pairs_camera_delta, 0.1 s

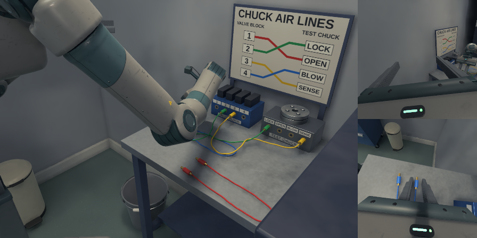R 11 -24 1180, -43 52 74, 65 -39 65, 30. L -301 -414 1257, 97 -7 23, 23 50 -83, 128. Base. Camera 629, -2 -87 -50

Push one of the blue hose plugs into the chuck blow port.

R: position x=+0 y=+8 z=+4 | L: position x=+0 y=+0 z=+0 rotation rx=+0.0 ry=+0.0 rz=-0.1 | base forward=+0 left=+0 turn_left=+0.0
